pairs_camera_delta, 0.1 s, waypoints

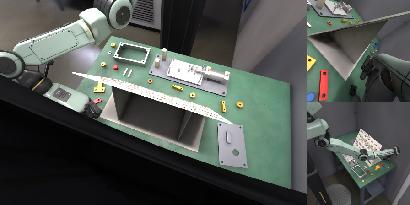R -261 49 558, -3 58 81, 97 22 -12, 29, tips 22 23 130, 22 89 132, 8 53 89, -13 48 79. Base. Camera 1405, -1 -40 -92

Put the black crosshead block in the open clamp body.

position x=+3 y=+10 z=+2 rotation rx=-0.1 ry=-0.2 rz=-0.1 grip=-3 thumb thumb_x=+1 thumb_y=+2 thumb_z=-1 index index_x=+1 index_y=-2 index_z=-1 middle middle_x=+0 middle_y=+0 middle_z=+0 ring ring_x=+0 ring_y=+0 ring_z=+0
